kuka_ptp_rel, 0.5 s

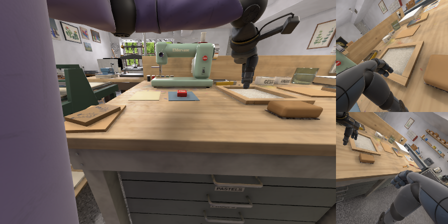R joints 126 33 -87 129 -99 100 -76, 435 -112 199, 0 0 -100, 98 -19 0, 83, tips 17 -11 104, 26 92 107, 7 92 107. L joints 102 31 -91 83 57 -70 74, 685 173 85, 6 -11 -99, -97 -24 -3, 83, tips 17 9 105, 26 -90 107, 7 -90 107. Torso joints 254. Camera 233 68 144, 62 68 -40, 74 -68 0

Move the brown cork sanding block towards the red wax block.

R: PTP_REL {A1 -0.35, A2 0.02, A3 -0.29, A4 0.14, A5 -0.39, A6 -0.18, A7 0.14}
L: PTP_REL {A1 -0.62, A2 -19.43, A3 -0.34, A4 -16.64, A5 -3.57, A6 -11.64, A7 20.07}
SET_torso({t1 2.5})
